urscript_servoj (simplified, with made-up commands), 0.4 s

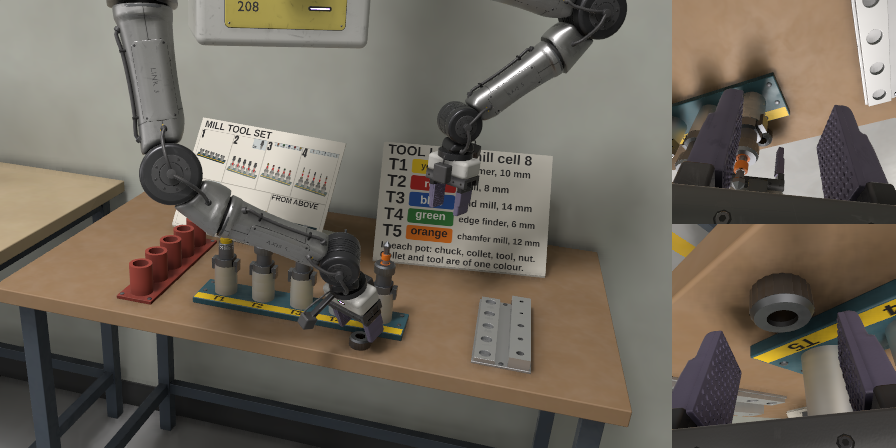R joints 19 0 -89 66 40 -51 131, 183 144 50, -20 35 -91, -87 -50 0, 64. L joints 37 81 -126 136 2 -53 34, 59 360 239, 0 0 -100, 87 50 0, 50. Torso joints 702. Base. Camera 1295 -259 736, -89 27 -38, 27 96 6
right: servoj([0.3283, -0.0005, -1.5482, 1.1596, 0.6919, -0.8874, 2.2836])
right: rq_move(81)
left: servoj([0.6421, 1.4187, -2.1931, 2.3719, 0.0289, -0.9206, 0.5923])
left: rq_move(119)
set_torso([0.702])
set_base([0.000, 0.000, 0.0000])

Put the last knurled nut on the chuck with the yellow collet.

right: servoj([0.3235, -0.0042, -1.5471, 1.1224, 0.7016, -0.8594, 2.2562])
left: servoj([0.6433, 1.4171, -2.1929, 2.3717, 0.0322, -0.9219, 0.5914])
set_base([0.000, 0.000, 0.0001])
